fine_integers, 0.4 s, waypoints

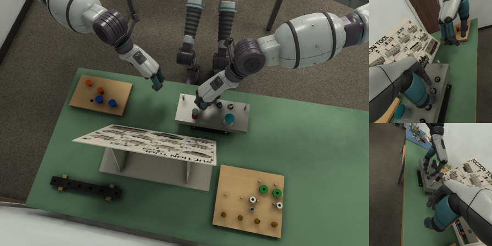R 576 -148 899, 0 0 -100, 53 85 0, 32, tips 21 32 153, 34 84 155, 9 85 154. L 628 86 891, 0 0 -100, -68 73 0, 14, tips 22 -35 153, 22 -86 155, 9 -52 89. Base. Camera 1052 104 1772, -35 -10 -93, -19 98 -3
57594,-14760,89944,-8623,-30202,22,3212,2110,3198,15347,3361,8419,15484,904,8481,15398,62766,8554,89077,11547,-29195,6,1390,2157,-3478,15330,2243,-8570,15464,860,-5244,8918,0,0,0

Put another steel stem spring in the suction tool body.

57610,-14762,89909,-8623,-30200,22,3237,2126,3205,15349,3363,8414,15487,906,8476,15402,62785,8537,89787,11547,-29194,-6,1224,2130,-3450,15332,2253,-8077,15473,863,-5410,9279,1,1,0
